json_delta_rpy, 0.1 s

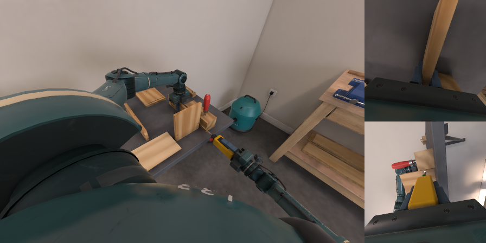R 463 147 44, 18 98 0, 3 -1 -100, 42. L 522 481 28, 0 1 -100, 98 -18 0, 15. Base. Head 43 46. Camera 88 55 545, 51 48 -72, 68 -73 0

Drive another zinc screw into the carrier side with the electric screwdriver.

{"right": {"grip": 0.29}, "left": {"position": {"x": 0.0, "y": 0.0, "z": 1.0}, "grip": 0.00}}
